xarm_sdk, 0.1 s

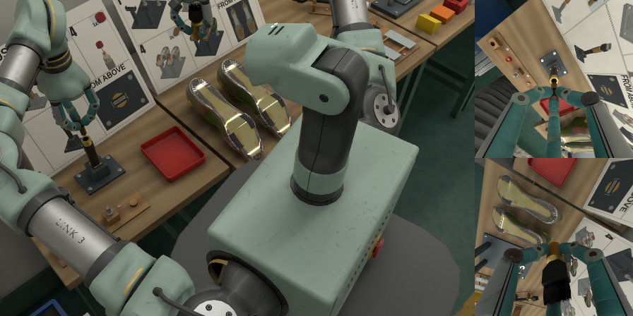R 495 -345 240, 0 0 -100, 96 -28 1, 21, tips 0 -16 147, 15 9 146, -18 10 147. L 555 -15 191, 0 0 -100, 97 -23 0, 6, tips 0 12 146, 9 -5 147, -9 -5 147. Base. Camera -93 349 895, 36 -51 -78, -83 -56 -1
right.set_servo_cartesian([494.9, -345.0, 239.5, 179.7, 0.2, 73.9])
right.set_gripper_position(125)
right.move_thumb(0.0, -16.3, 146.5)
right.move_index(15.5, 9.0, 146.4)
right.move_middle(-18.4, 10.4, 146.8)
left.set_servo_cartesian([554.5, -14.8, 190.5, 179.9, -0.1, 76.9])
left.set_gripper_position(35)
left.move_thumb(0.0, 11.5, 146.4)
left.move_index(9.2, -5.2, 146.9)
left.move_middle(-9.3, -5.3, 146.7)
base.move(0.0, 0.0, 0.0)

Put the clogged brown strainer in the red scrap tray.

right.set_servo_cartesian([494.9, -345.0, 239.8, 179.7, 0.2, 73.9])
right.set_gripper_position(35)
right.move_thumb(-1.0, -13.9, 145.7)
right.move_index(9.4, 8.9, 144.5)
right.move_middle(-8.1, 5.7, 142.7)
left.set_servo_cartesian([554.5, -14.7, 194.6, 180.0, -0.1, 76.9])
left.set_gripper_position(0)
left.move_thumb(0.0, 7.6, 144.5)
left.move_index(3.9, -1.4, 143.8)
left.move_middle(-2.9, -1.7, 143.1)
